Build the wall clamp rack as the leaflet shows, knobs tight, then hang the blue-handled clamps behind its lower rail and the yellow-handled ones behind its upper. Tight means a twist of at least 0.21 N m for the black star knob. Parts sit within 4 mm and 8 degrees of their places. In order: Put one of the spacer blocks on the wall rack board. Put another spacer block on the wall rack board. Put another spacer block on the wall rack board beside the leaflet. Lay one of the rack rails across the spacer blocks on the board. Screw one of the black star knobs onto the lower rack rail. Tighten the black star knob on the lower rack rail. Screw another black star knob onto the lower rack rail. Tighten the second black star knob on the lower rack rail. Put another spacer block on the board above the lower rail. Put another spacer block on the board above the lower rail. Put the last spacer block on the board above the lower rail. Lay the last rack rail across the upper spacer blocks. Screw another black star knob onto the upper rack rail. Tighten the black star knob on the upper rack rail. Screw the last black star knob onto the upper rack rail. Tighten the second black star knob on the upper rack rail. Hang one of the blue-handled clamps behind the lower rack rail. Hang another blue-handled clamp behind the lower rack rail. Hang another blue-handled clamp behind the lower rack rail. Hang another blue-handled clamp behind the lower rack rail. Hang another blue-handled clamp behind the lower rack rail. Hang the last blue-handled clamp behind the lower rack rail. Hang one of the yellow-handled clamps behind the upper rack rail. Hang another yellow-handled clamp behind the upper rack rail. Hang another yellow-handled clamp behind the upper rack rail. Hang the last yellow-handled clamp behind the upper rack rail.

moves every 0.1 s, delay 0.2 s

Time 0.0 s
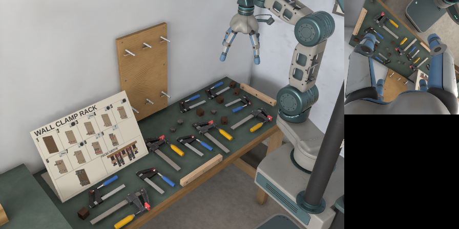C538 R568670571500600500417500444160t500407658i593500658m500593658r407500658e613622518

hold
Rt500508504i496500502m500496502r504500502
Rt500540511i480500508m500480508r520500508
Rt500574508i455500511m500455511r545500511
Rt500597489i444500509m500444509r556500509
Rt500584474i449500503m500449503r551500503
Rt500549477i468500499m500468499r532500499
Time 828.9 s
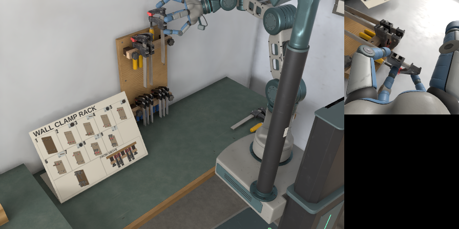C538 R491645592404525491473409532083t500449657i623500639m500551657r474500663e596628551

R500505500
R501505500
R501505500
R500505499
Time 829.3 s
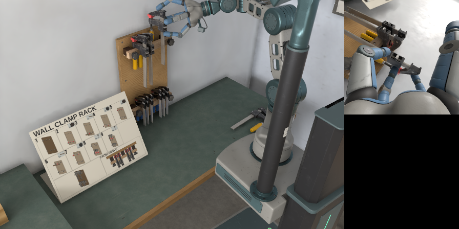C538 R491648592404525491473409532083t500449657i623500639m500551657r474500663e596628551

R500505499
R500504500
R501504500
R501505500
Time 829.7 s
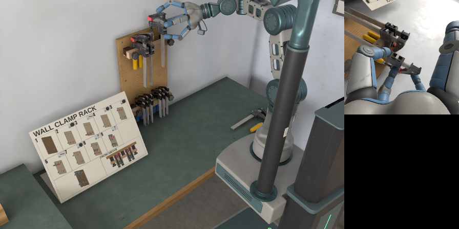C538 R491650592404525491473409532083t500449657i623500639m500551657r474500663e596629551

R501505500
R501505500
R500505500
R500505500
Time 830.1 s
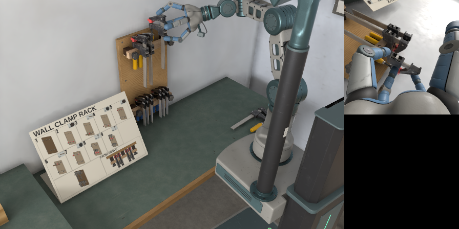C538 R491653592404525491473409532083t500449657i623500639m500551657r474500663e596629551

R500505500
R501505500
R501505499
R500505499
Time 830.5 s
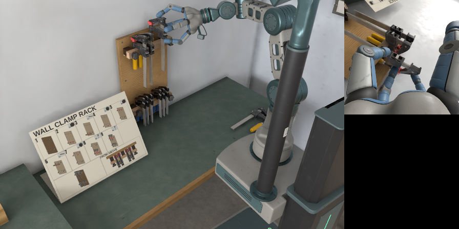C538 R491655592404525491473409532083t500449657i623500639m500551657r474500663e596629551

R500505499
R500505500
R500504500
R500504500
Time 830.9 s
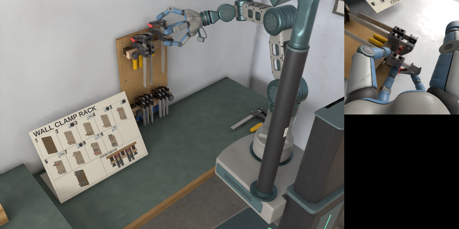C538 R491658592404525491473409532083t500449657i623500639m500551657r474500663e596629552

R501505499
R501505500
R500505500
R500505500
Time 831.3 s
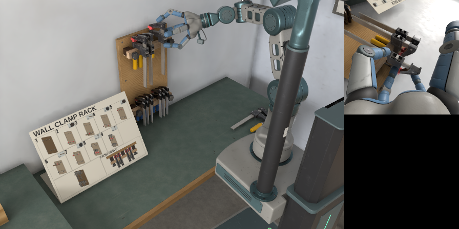C538 R491660592404525491473409532083t500449657i623500639m500551657r474500663e596629552

R500505500
R500504500
R500505501
R500505501
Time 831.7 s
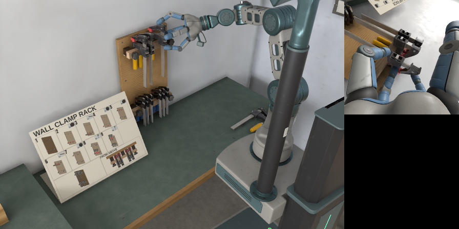C538 R491663592404525491473409532083t500449657i623500639m500551657r474500663e596630553

R500504501
R500502500e502504502
R500502500
hold
